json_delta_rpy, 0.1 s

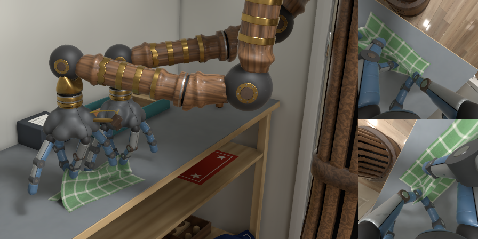R 462 308 47, -4 1 -100, 100 -6 -4, 0, tips 0 1 176, 119 0 176, 0 20 176, -116 0 177. L 436 492 79, -4 1 -100, -99 9 4, 0, tips 0 -8 175, 115 0 177, 0 -26 175, -115 0 177. Base. Camera -531 1216 700, 61 -70 -37, -75 -67 3

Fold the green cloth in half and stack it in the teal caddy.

{"right": {"position": {"x": -0.1, "y": -0.2, "z": 10.1}}}
